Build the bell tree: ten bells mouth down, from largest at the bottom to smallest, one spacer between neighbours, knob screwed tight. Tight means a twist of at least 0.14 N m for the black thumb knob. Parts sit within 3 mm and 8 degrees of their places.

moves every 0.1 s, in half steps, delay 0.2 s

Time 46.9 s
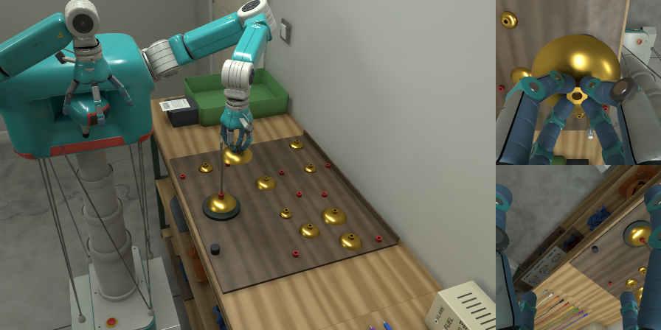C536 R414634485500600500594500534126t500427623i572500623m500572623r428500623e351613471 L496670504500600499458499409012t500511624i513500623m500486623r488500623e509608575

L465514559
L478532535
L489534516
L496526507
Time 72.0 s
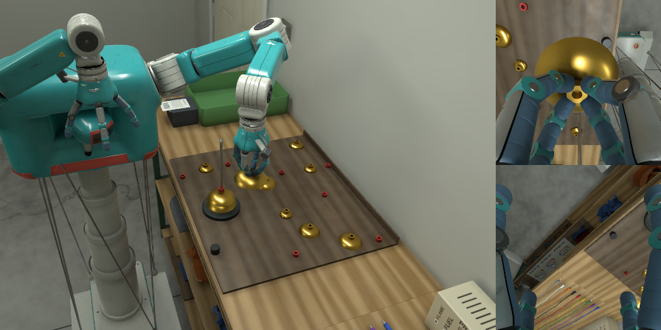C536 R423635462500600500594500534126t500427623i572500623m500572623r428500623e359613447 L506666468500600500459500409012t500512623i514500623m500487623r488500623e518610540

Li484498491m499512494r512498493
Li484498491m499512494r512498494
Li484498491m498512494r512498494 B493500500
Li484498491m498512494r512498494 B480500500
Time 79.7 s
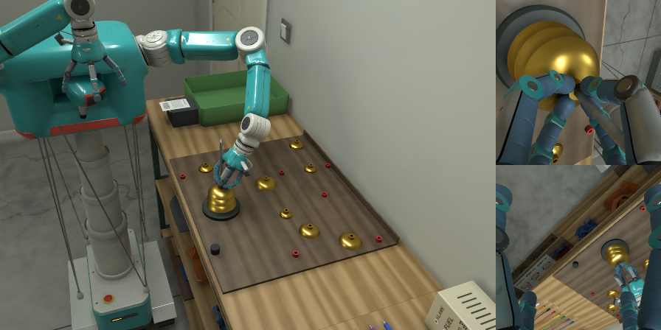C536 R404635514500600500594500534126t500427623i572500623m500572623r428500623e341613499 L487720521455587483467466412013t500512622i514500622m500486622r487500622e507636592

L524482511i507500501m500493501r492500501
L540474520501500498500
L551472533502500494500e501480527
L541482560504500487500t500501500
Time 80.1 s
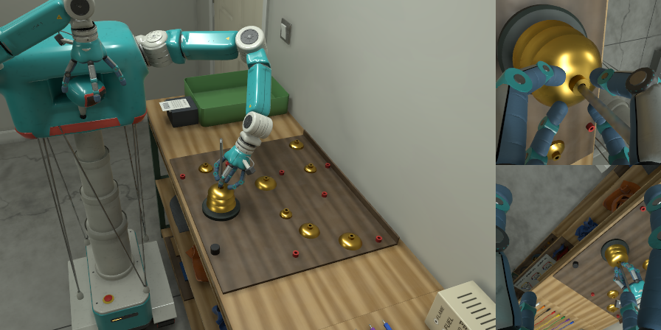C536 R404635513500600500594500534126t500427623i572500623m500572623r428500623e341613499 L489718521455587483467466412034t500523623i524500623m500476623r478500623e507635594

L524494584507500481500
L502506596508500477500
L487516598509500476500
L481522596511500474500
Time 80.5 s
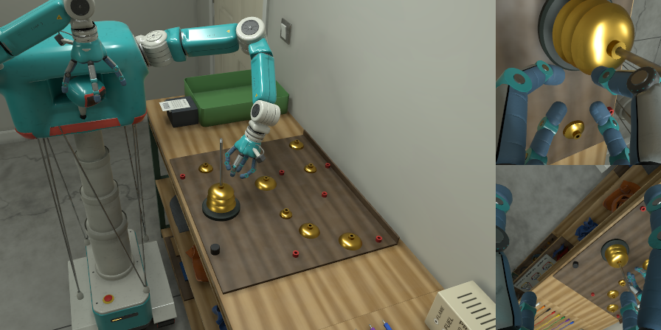C536 R404635513500600500594500534126t500427623i572500623m500572623r428500623e341613499 L498715533463592486464471411035t500524623i525500623m500475623r476500623e507630604

L480524594511500474500
L478524593509500476500
L478526593509502476500
L480530586508502477500
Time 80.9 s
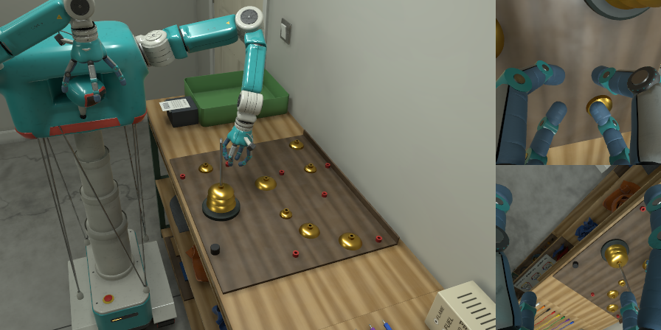C536 R404635514500600500594500534126t500427623i572500623m500572623r428500623e341613499 L495720554481598493460485409036t500524623i525500623m500475623r476500623e505627619

L483534574507500483500
L488538557505500489500
L493540540504500493500
L495532524
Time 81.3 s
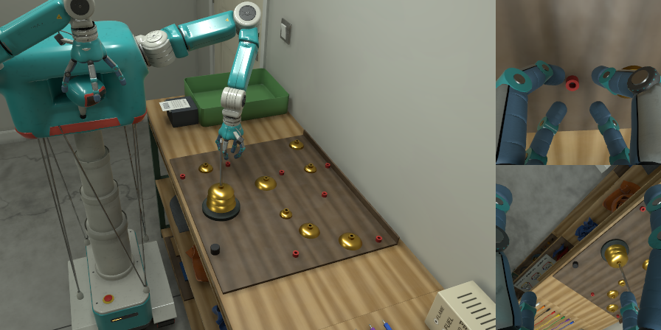C536 R404635514500600500594500534126t500427623i572500623m500572623r428500623e341613499 L491728573496600498459497409036t500524623i525500623m500475623r476500623e503627628

L497522512
hold
L499500502
hold
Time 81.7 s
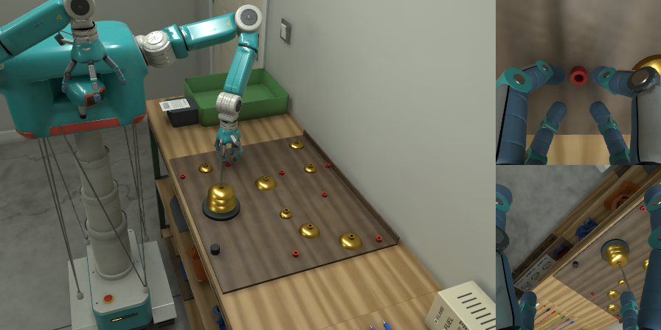C536 R404635514500600500594500534126t500427623i572500623m500572623r428500623e341613499 L490735578499600500458500409036t500524623i525500623m500475623r476500623e504629627

hold
L500516500
L498532501
L498528501
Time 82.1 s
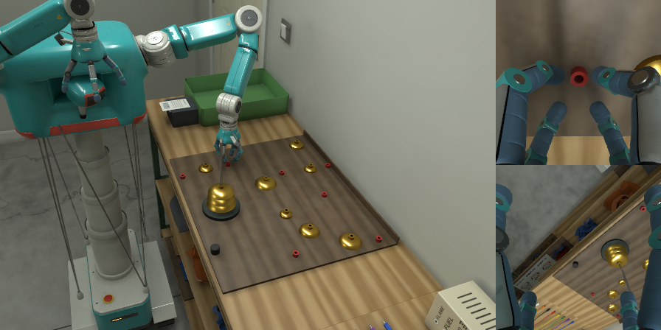C536 R404635514500600500594500534126t500427623i572500623m500572623r428500623e341613499 L490736579499600500459500409036t500524623i525500623m500475623r476500623e504629626

L499516502e505504481
L499506502
hold
hold
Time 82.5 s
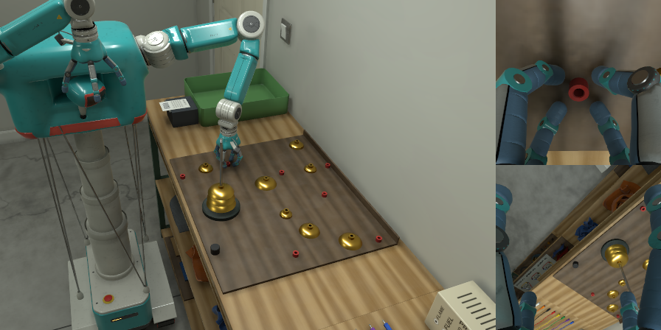C536 R404635514500600500594500534126t500427623i572500623m500572623r428500623e341613499 L489742579499600500458500409036t500524623i525500623m500475623r476500623e506632621

hold
Lt500495500i495500500m500505500r505500500
L499498502
Lt500495500i495500500m500505500r506500500
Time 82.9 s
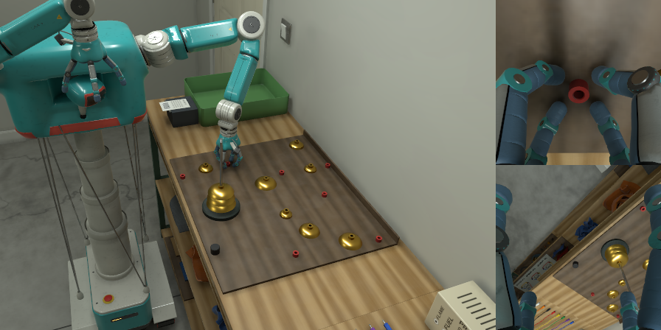C536 R404635514500600500594500534126t500427623i572500623m500572623r428500623e341613498 L489742579499600500458500409036t500524623i525500623m500475623r476500623e506632621

Lt500495500i494500500m500505500r506500500
Lt500495500i495500500m500505500r506500500
L498498499t500495500i494500500m500506500r506500500
Lt500495500i494500500m500506500r506500500
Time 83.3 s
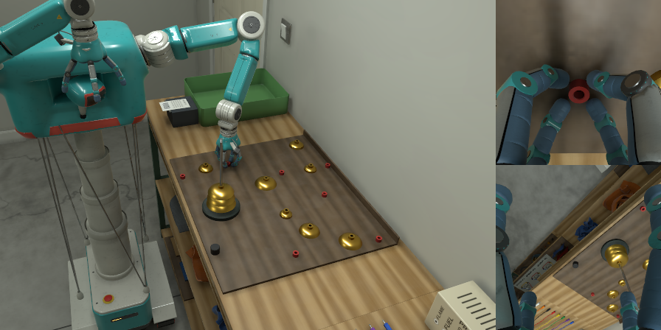C536 R404635514500600500594500534126t500427623i572500623m500572623r428500623e341613498 L490742579499600500458500409024t500518623i519500623m500481623r482500624e506632621

Lt500495500i494500500m500506500r506500500
L500498500t500498499i496500498m500504498r504500498
Lt500495497i491500495m500509495r509500495
L500496500t500492495i487500492m500514492r514500492
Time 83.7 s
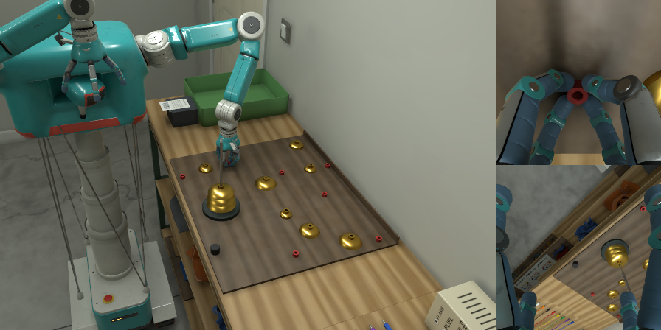C536 R404635514500600500594500534126t500427623i572500623m500572623r428500623e341613498 L489742579499600500458500409015t500513624i514500625m500485624r486500625e506632620

L499490502t500491495i486500492m500514492r514500492
L499476502
L500462500m500513493
L498442493
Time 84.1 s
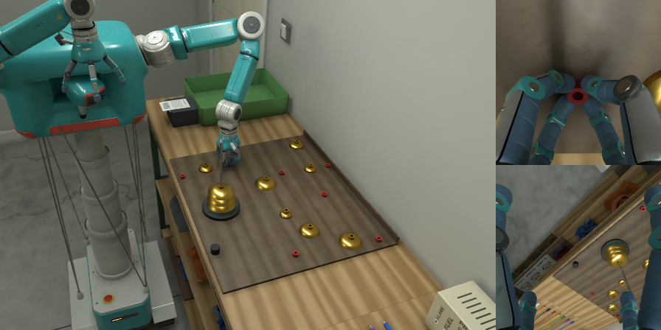C536 R404635514500600500594500534126t500427623i572500623m500572623r428500623e341613498 L489742579499600500458500409013t500513623i513500623m500487623r487500623e506632621

L497426482
L493414465
L493408450
L495408445
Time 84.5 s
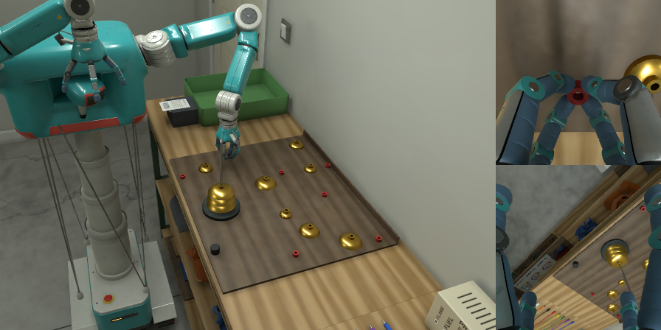C536 R404635514500600500594500534126t500427623i572500623m500572623r428500623e341613498 L489731577500600500459500409012t500513623i513500623m500487623r488500623e503628628

L495408445
L495408445
L496406447
L497406445
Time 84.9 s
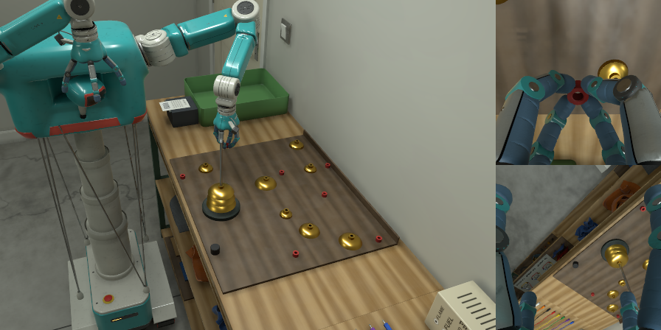C536 R404635514500600500594500534126t500427623i572500623m500572623r428500623e341613498 L488711565500600500458500409012t500513623i513500623m500487623r488500623e502625628

L498408441
L499408439
L497408439e500474448
L495412436
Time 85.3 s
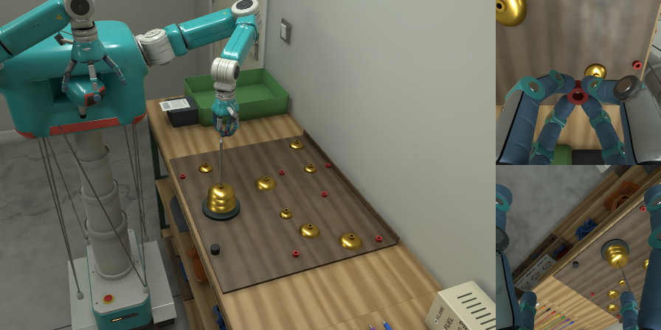C536 R404635514500600500594500534126t500427623i572500623m500572623r428500623e341613498 L487692553500600500458500409012t500513623i513500623m500487623r488500623e503622622

L494416432
L494438426
L495460422
L497488429
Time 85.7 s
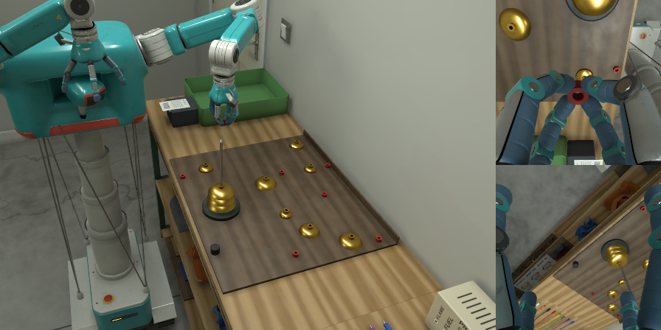C536 R404635514500600500594500534126t500427623i572500623m500572623r428500623e341613499 L487673539499600500458500409012t500513623i513500623m500487623r488500623e503617609

L497510443
L497520466
L499518483
L499510496
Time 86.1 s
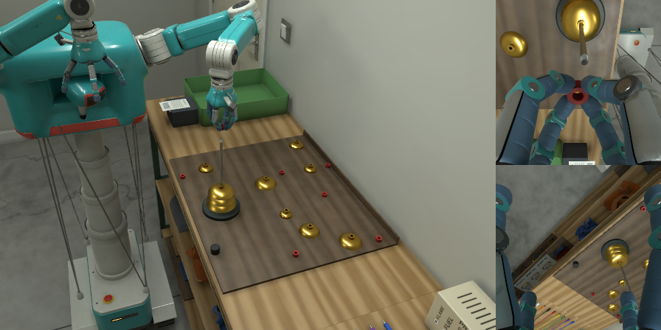C536 R404635513500600500594500534126t500427623i572500623m500572623r428500623e341613499 L486670523499600501458500409012t500513623i513500623m500487623r488500623e501615594

hold
hold
hold
L499498502i487501493m500512494r513501493
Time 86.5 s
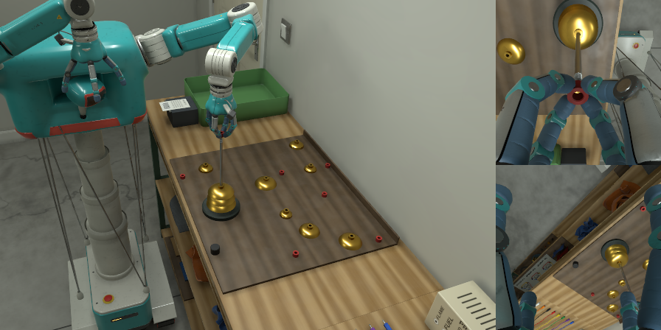C536 R404635514500600500594500534126t500427623i572500623m500572623r428500623e341613499 L486673521499600500458500409012t500513623i513500623m500487623r488500623e501616591

L499504502499500498500
L499508502
L498508501500500500500
L498506501
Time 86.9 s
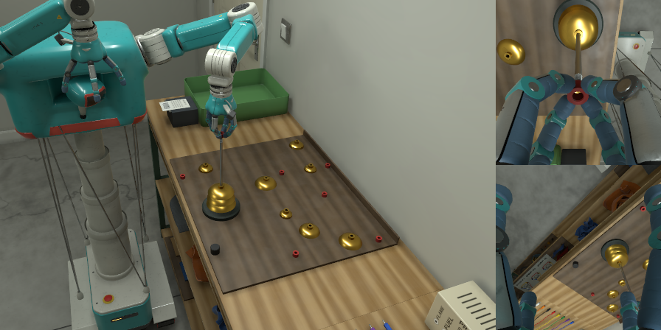C536 R404635514500600500594500534126t500427623i572500623m500572623r428500623e341613499 L486674521500600500458500409012t500513623i513500623m500487623r488500623e501616591

L499506502
L499506502
hold
hold
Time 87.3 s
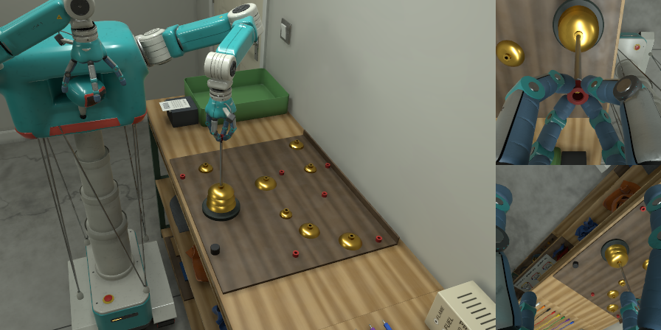C536 R404635514500600500594500534126t500427623i572500623m500572623r428500623e341613499 L486676520500600500458500409012t500513623i513500623m500487623r488500623e502617591

hold
L501506502494500513500
L504516501490500528500
L505522504488500534500
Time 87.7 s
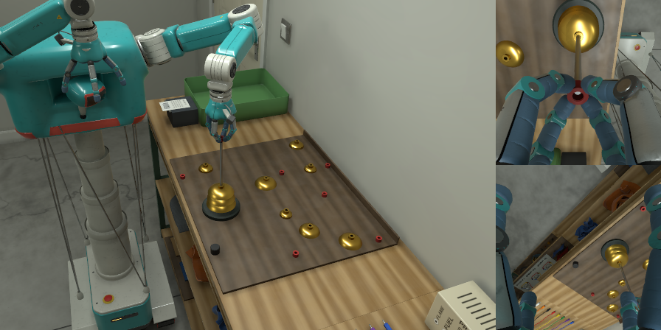C536 R404635514500600500594500534126t500427623i572500623m500572623r428500623e341613499 L486677520500600500458500409012t500513623i513500623m500487623r488500623e502617591

L503528505487500532500e509516527
L503530503487500532500
L503534503489500532500
L503544503488500534500t500491495i488501494m500511495r513501493
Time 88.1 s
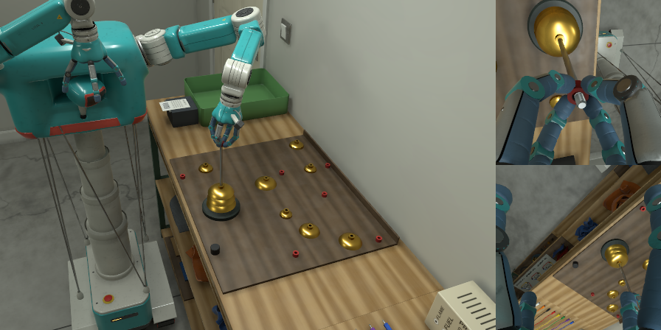C536 R404635514500600500594500534126t500427623i572500623m500572623r428500623e341613499 L486682520478597492460483410012t500513623i513500623m500487623r488500623e504621597

L501554502489500532500
L499562502493500519500i489501495m500510496r514501493
L499566502i489501495r514501492
L500570500i489501495m500509496r515501492
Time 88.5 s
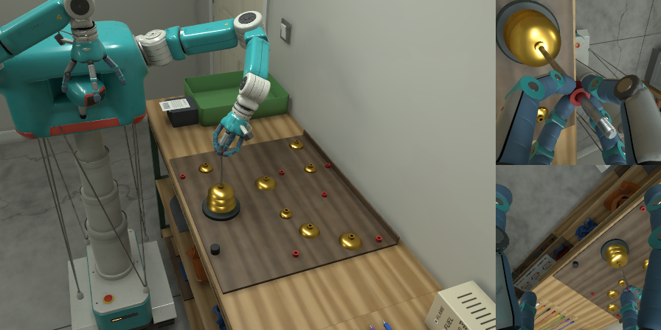C536 R404635514500600500594500534126t500427623i572500623m500572623r428500623e341613499 L486690521456588483467466412012t500513623i512500622m500488622r487500623e506627600

L500572500t500490494i490502495r515502492
L500572500i490502496r515502492
L499570502i490502496r515502492
L499558502i490502496r515502492
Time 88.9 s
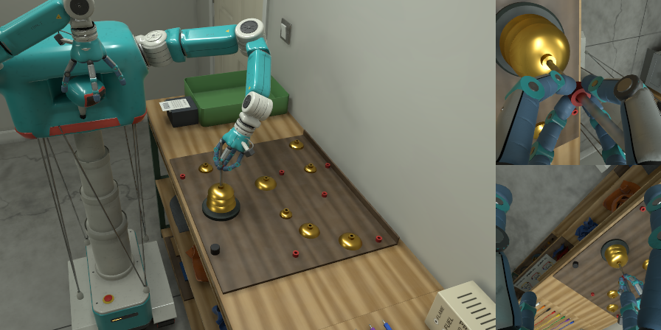C536 R404635514500600500594500534126t500427623i572500623m500572623r428500623e341613499 L487704520454587482467464412012t500513623i512500622m500488622r487500624e507632598

L499546502i490502496r515502492e501518484
L499532502i490502496r515502492e499508487
L498520501i490502496r515502492
Li490502496m499509497r515502492
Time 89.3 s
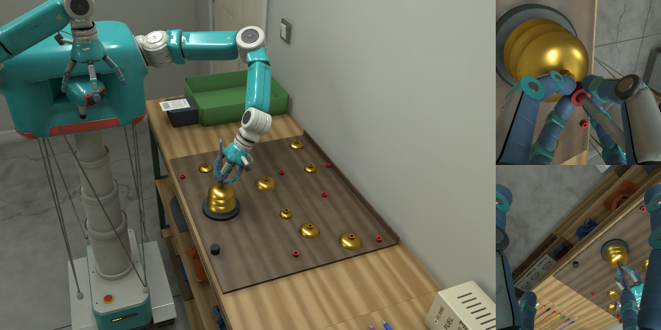C536 R404635514500600500594500534126t500427623i572500623m500572623r428500623e341613499 L487716520453587482467465412012t500513623i512500622m500488622r487500624e507637595

L499506502i490502496m499509497r516502491
Lt500489494i491502496m499509496r516502491
Li491502496m499509496r516502491
Lt500492496i493502498m499507497r512502494
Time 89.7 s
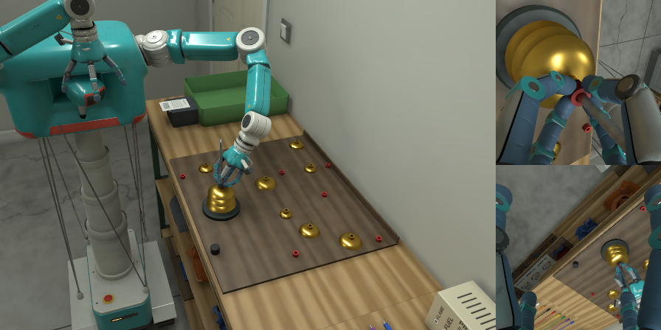C536 R404635514500600500594500534126t500427623i572500623m500572623r428500623e341613498 L487718520454587482467464412013t500513623i512500622m500487622r487500624e507637594

L498502501t500497499i498501499m500502499r504501498
L498500501t500501500i501500500m500499500r499500500
Lt500502500i502500500m500498500r498500500
Lt500503499i504500500m500497500r497500499
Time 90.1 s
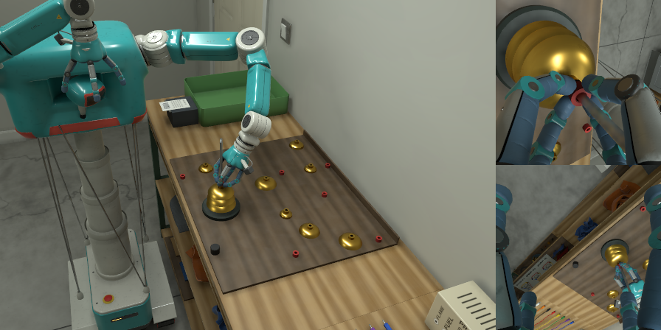C536 R404635514500600500594500534126t500427623i572500623m500572623r428500623e341613498 L487718520454587482467465412014t500514623i512500622m500487622r486500624e507637594

Lt500504499i505500501m500496500r497500499
L499496504t500508500i513500502m500490500r490500499
L509490507i515500503m500492501r492500500
L521482508t500505501i511500502
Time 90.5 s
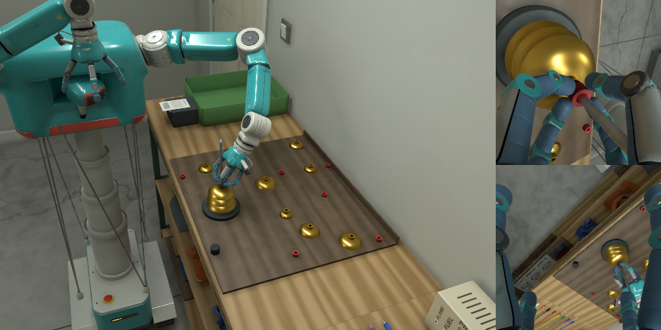C536 R404635514500600500594500534126t500427623i572500623m500572623r428500623e341613498 L487718520454587482467465412022t500518622i513500620m500483622r482500623e507637594

L537476515501500498500i503500501r498500500
L553474525502500492500t500501500m500499500
L565480541507500483500
L568490553509500476500
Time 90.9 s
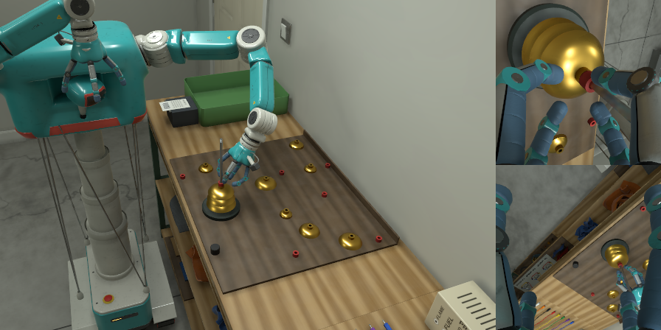C536 R404635513500600500594500534126t500427623i572500623m500572623r428500623e341613498 L493715523455587483467465412034t500524623i526500623m500476623r475500623e507636596

L564504562510500472500
L557514564511500470500
L553522563513500468500
L551526562513500468500
